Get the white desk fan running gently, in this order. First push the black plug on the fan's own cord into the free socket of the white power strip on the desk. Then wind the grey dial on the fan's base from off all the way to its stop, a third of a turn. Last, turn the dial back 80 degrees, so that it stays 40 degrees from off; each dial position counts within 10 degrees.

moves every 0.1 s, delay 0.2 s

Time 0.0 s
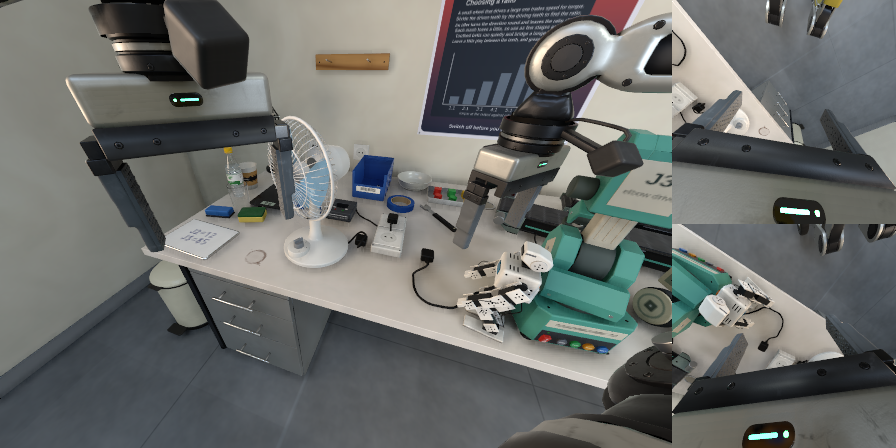C534 R562556321500600500411500455110e615501272 L477537297500600500411500455110e418507262

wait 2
R501501501500501501500
R502502503500502502500
R502502506500504504500e506510500
R503504507500505506500e507514501
R504506509500506507500e508517501
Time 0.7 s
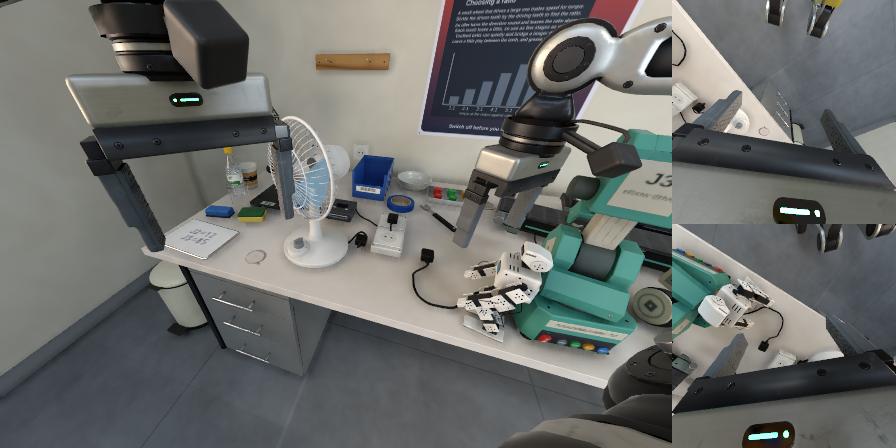C534 R562556322498600500410498457110e616502272 L477537297500600500411500455110e418507262

R504507511500508507500e508520502
R503509513499508508500e508523504
R502512515498508509500e507525507
R500514516498508510500e506527508
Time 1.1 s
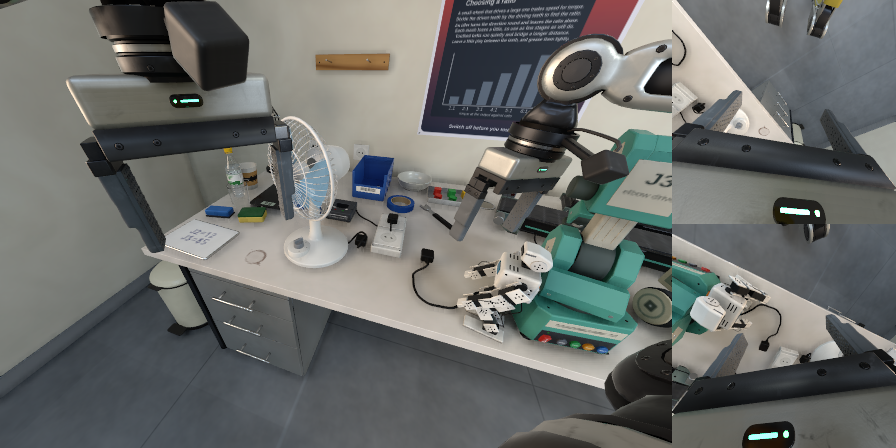C534 R564559326487599501406488467110e619509272 L477537297500600500411500455110e418507262

R498517517497508510500e505529510
R494518518497508509500e502529514
R490519520497507508500e499527517
R486520520496505507500e496527521
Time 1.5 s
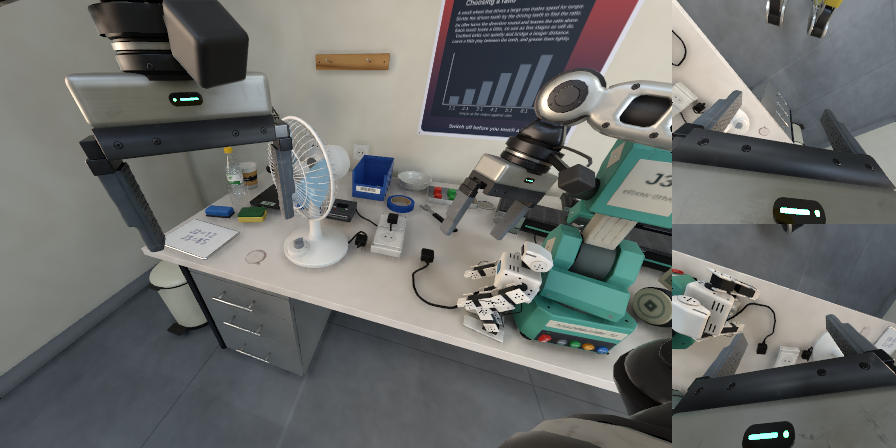C534 R563566333472596499406473479110e622521276 L477536297500600500411500455110e418507262

R483520521496504506500e493524524
R480520521497503504500e489520526
R477518521497502502500e486517527
R476516521498502500500e483511529 Le500500500
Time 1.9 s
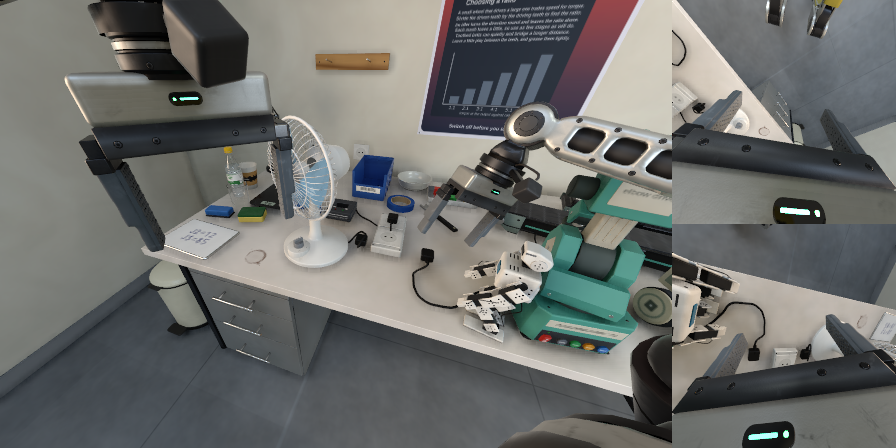C534 R557574342463593496408462488110e620532285 L477536297500600500411500455110e418507262

R476513522499501498500e482505528
R475510525500501496500e478499531 Le499500499
R477508524501501494500e477493528 Le500499499
R483503522503501493500e478490523
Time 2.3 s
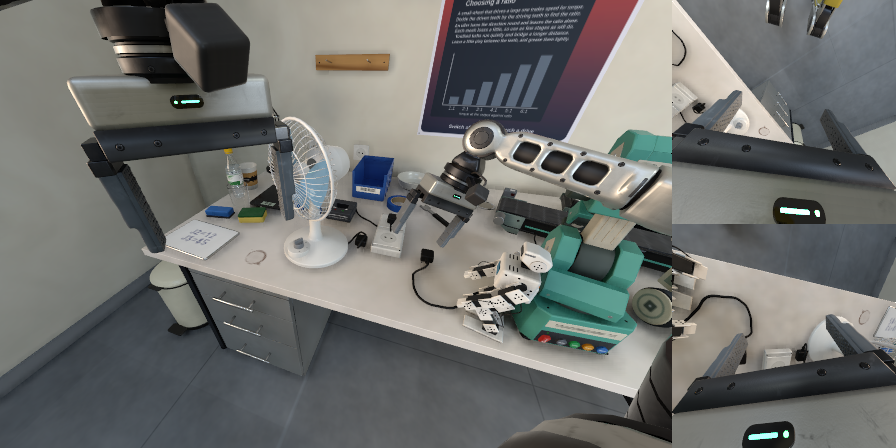C534 R546581351463593493408463491110e613538297 L477537297500600500411500455110e418507263

R487499522504501491500e478485520
R490497522505502490500e479483518
R494493523506502490500e481482514
R497491522506502491500e483481511
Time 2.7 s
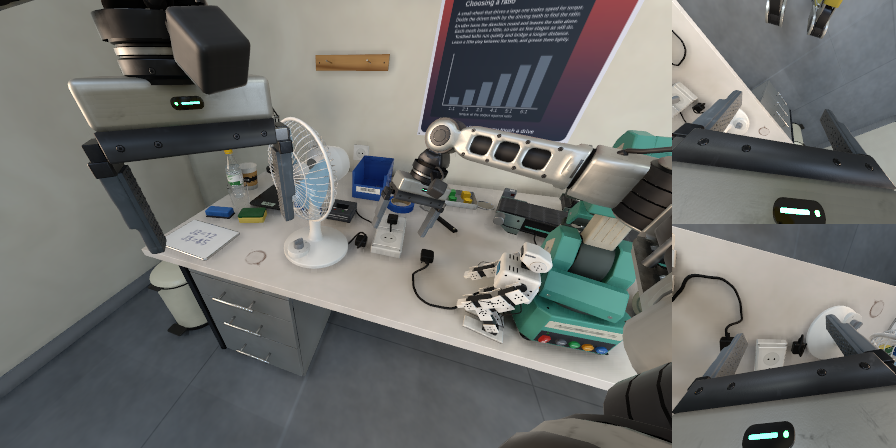C534 R539582361475597498404474491110e603534308 L477537297500600500411500455110e418506262

R500488521507503491500e485480508
R502487519507503491500e487480505
R504487517507503492500e489482503
R505488514506503494500e491485502
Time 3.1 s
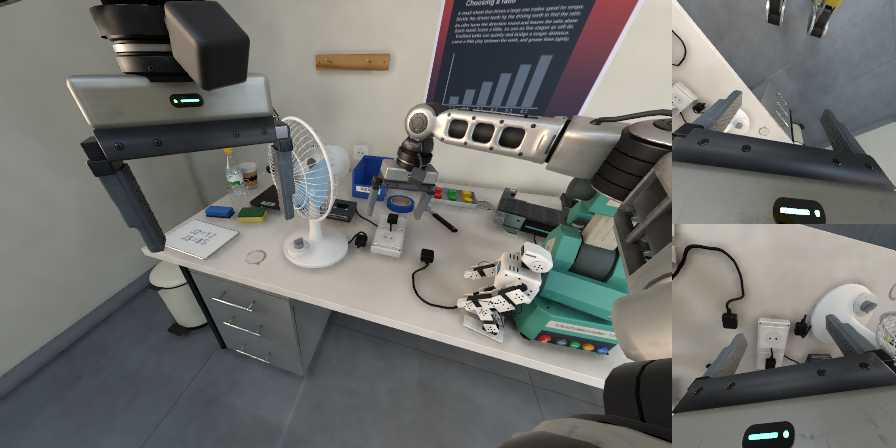C534 R538577371488599508401489493110e595525313 L477537297500600500411500455110e418507262

R505489511505502495500e493487501
R504491509503502496500e494491501
R502494506502501497500e496493500
Re499498500
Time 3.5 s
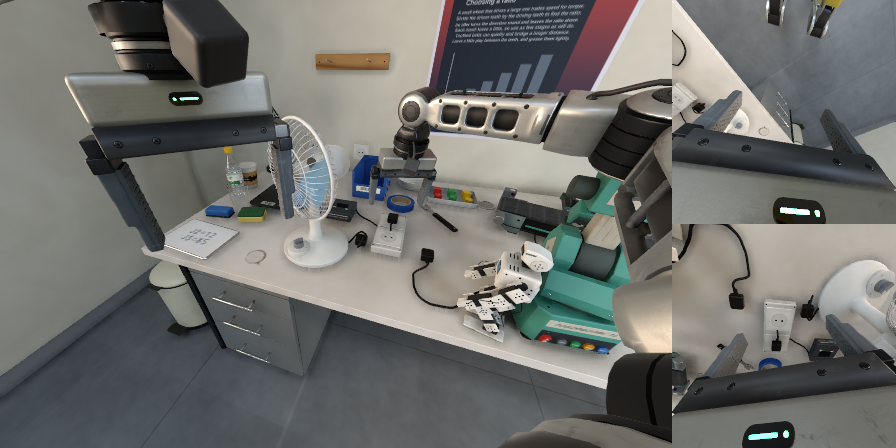C534 R540572376497599515400498496110e591518314 L477536297500600500411500455110e418506262

hold
hold
hold
L500501500
R500505500e500505500 L500505500e500506501
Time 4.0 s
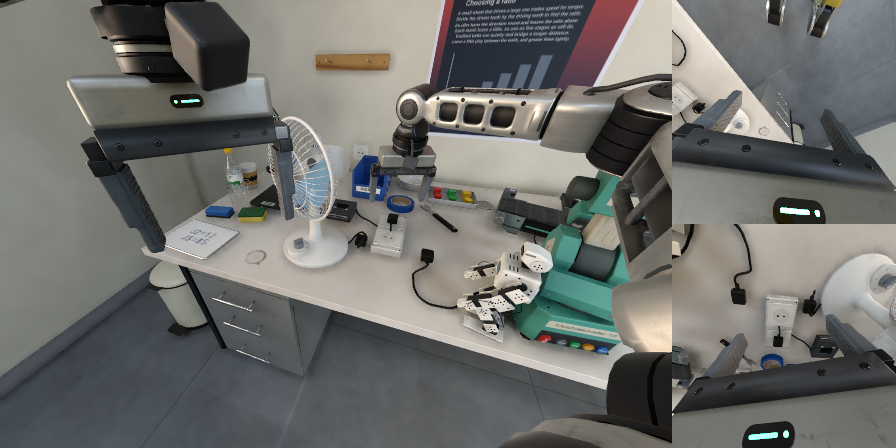C534 R541571377500599517400500497110e590517315 L477537297500600500411500455110e418507262

R500513500e500512500 L500512500e500514501
R500521500e501518500 L500520500e500520500
R500525500e501522500 L500526500e499523500
R500524500e501522500 L500525500e499523500
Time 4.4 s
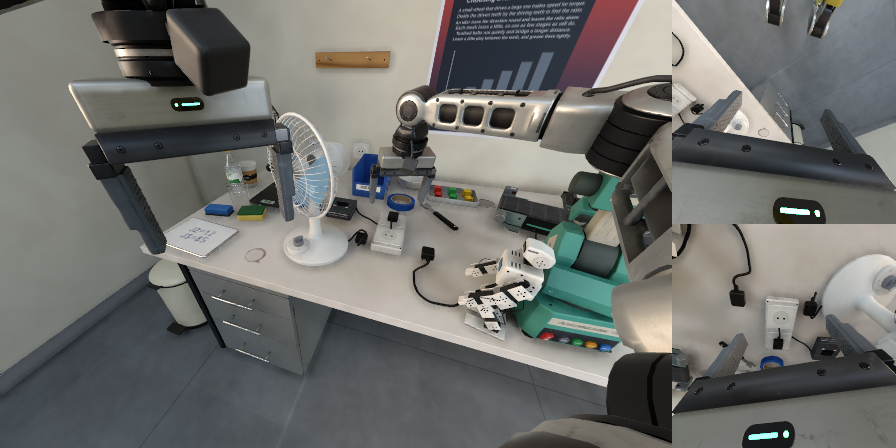C534 R541572377500599517400500497110e590516315 L477537297500600500411500455110e418506263

R500520500e500521500 L500520500e500520500
R500519500e500520500 L500518500e500519500
R500519500e500519500 L500519500e500519500
R500518500e500518500 L500519500e500519500
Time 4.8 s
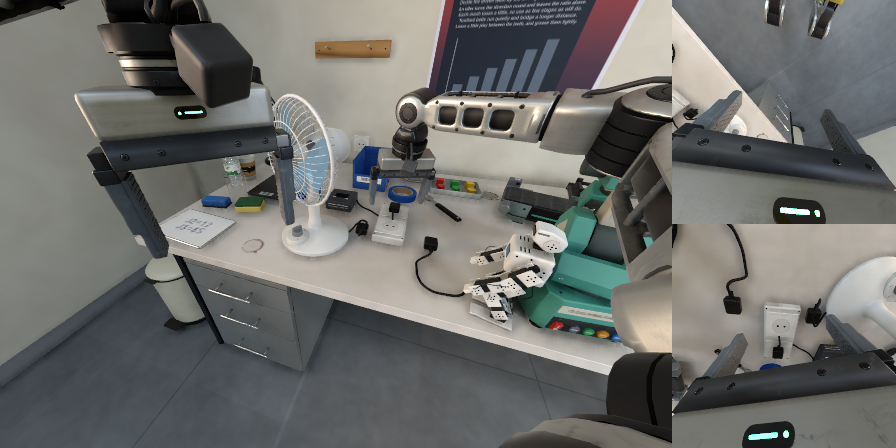C534 R541573377500599517400500497110e590517315 L477538297500600500411500455110e418507263

R500517500e500518499 L500517500e501518500
R500513500e500517499 L500512500e502516499
hold
hold
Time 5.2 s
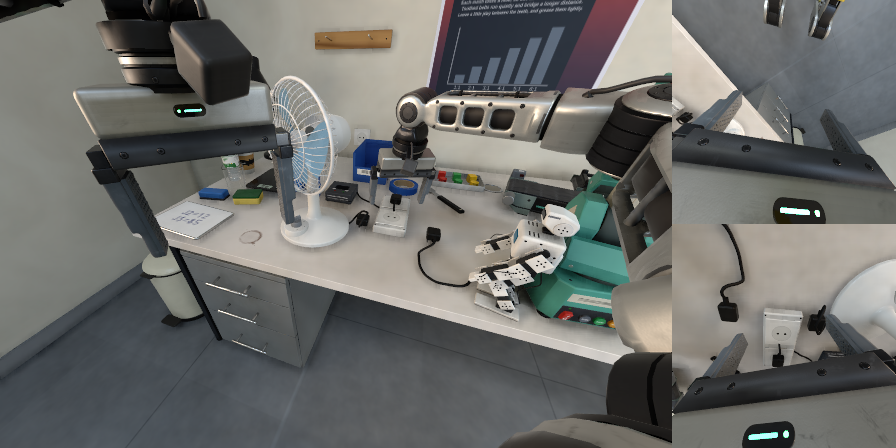C534 R541572377500599517400500497110e590516315 L477538297500600500411500455110e418507263

hold
L500502500
hold
R499501501500500500489
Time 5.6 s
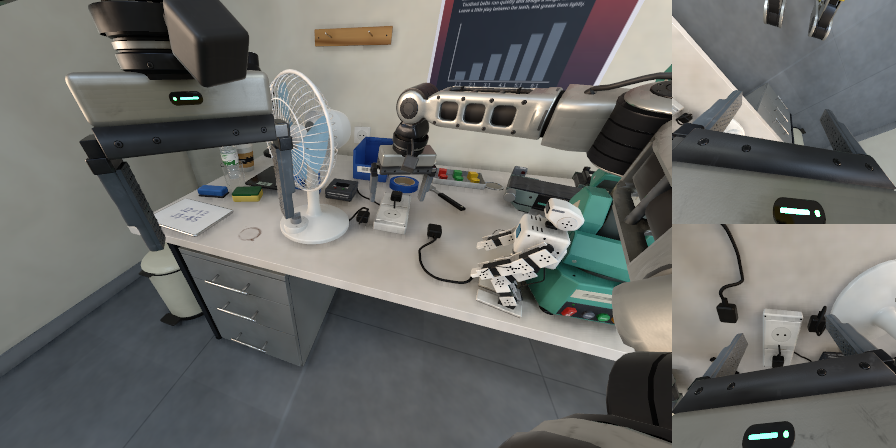C534 R541571377500599517400500497110e590517315 L477536297500600500411500455110e418507262

R497502504
R494504508500501500487
R492506511
R492506514500501500485
